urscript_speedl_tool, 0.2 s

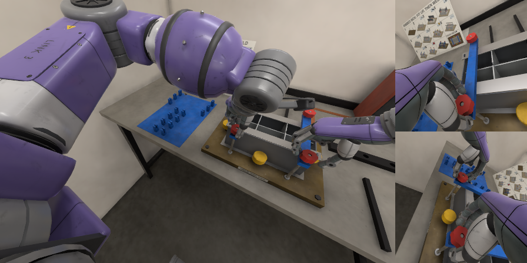R 287 290 196, -1 100 -1, -67 0 74, 42, tips 15 18 124, 24 75 125, 6 75 125, -10 41 66. L 121 288 298, 1 100 1, -6 1 -100, 41, tips 15 -19 124, 23 -75 125, 6 -75 125, -10 -40 66. Base. Camera 437, 0 71 70, 100 0 0

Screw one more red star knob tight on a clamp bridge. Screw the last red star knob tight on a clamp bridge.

speedl(in_tool([-0.007, -0.003, -0.002, 0.02, -0.02, -1.96]), a=5) # right
rq_move(143) # right
set_thumb([0.000, 0.000, 0.000]) # right
set_index([0.000, 0.000, 0.000]) # right
set_middle([0.000, 0.000, 0.000]) # right
set_ring([0.000, 0.000, 0.000]) # right
speedl(in_tool([0.002, 0.001, 0.001, -0.03, -0.01, -1.96]), a=5) # left
rq_move(145) # left
set_thumb([0.000, 0.000, 0.000]) # left
set_index([0.000, 0.000, 0.000]) # left
set_middle([0.000, 0.000, 0.000]) # left
set_ring([0.000, 0.000, 0.000]) # left
set_base([0.000, 0.000, 0.00])
